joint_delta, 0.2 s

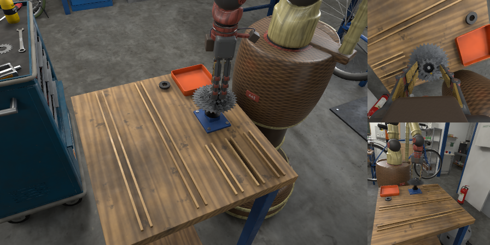R joints 1 -6 37 113 0 35 41, 439 -7 145, 0 0 -100, -66 -75 0, 65. Torso joints 255. Base. Camera 1000 391 668, -51 -48 -71, -71 71 3

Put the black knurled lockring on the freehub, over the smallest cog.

R499493494502500511501500 B500500500
